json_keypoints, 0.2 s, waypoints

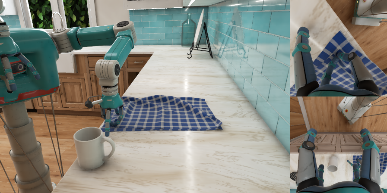R 418 1 233, 0 0 -100, 0 100 0, 126, tips 0 -73 123, 72 0 123, 0 72 123, -72 0 123. L 470 291 14, -1 0 -100, -66 -75 0, 0, tips 0 6 122, 87 0 116, 0 -7 122, -86 0 117. Camera 1141 -23 401, -77 53 -36, 58 81 -3
{"right": {"points": [418.4, 0.5, 352.8, 418.2, -72.5, 232.8, 418.2, 73.6, 232.8], "thumb": [0.0, -72.5, 123.2], "index": [72.4, 0.0, 123.3], "middle": [0.0, 72.4, 123.3], "ring": [-72.4, 0.0, 123.3]}, "left": {"points": [470.6, 290.8, 133.7, 463.3, 283.4, 13.7, 476.5, 298.4, 13.7], "thumb": [0.0, 5.5, 122.2], "index": [86.7, 0.0, 115.7], "middle": [0.0, -7.1, 121.5], "ring": [-85.6, 0.0, 117.1]}}

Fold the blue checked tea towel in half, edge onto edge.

{"right": {"points": [418.8, 0.7, 352.8, 418.6, -72.3, 232.8, 418.6, 73.8, 232.8]}, "left": {"points": [474.5, 287.6, 155.0, 466.8, 280.3, 35.1, 480.0, 295.4, 35.0], "thumb": [0.0, -14.3, 107.3], "index": [75.8, 0.0, 121.4], "middle": [0.0, 22.5, 98.4], "ring": [-85.6, 0.0, 117.4]}}
